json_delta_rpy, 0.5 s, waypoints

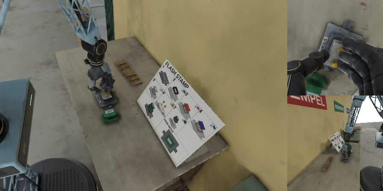R 451 323 872, 2 1 -100, 85 52 2, 18, tips 0 -23 176, 30 21 178, 0 18 175, -30 21 178. Base. Camera 423 -394 1616, 24 62 -75, 96 -28 8

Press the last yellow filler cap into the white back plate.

{"arm": {"position": {"x": 4.5, "y": 2.8, "z": 8.2}, "rotation": {"roll": -0.5, "pitch": 0.9, "yaw": 0.0}, "grip": 0.18, "thumb": {"thumb_x": 0.0, "thumb_y": 0.4, "thumb_z": -0.1}, "index": {"index_x": 0.0, "index_y": -0.5, "index_z": 0.1}, "middle": {"middle_x": 0.0, "middle_y": 8.3, "middle_z": 5.4}, "ring": {"ring_x": 0.0, "ring_y": 0.3, "ring_z": 0.1}}}
